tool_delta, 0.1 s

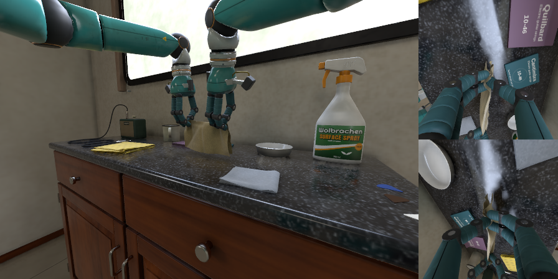R 36 20 449, 3 93 37, -64 30 -70, 0, tips 0 -4 141, 12 6 144, -12 6 144. L -74 19 553, 8 99 9, 64 -13 76, 0, tips 0 4 142, 12 -6 145, -12 -6 145. Head 33 8. Camera 942, 0 14 99, 100 0 0

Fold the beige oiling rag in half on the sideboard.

R503503513503503499500t500516490i500486493m500484492 L501498513495500500500t500482489i500516491m500517491
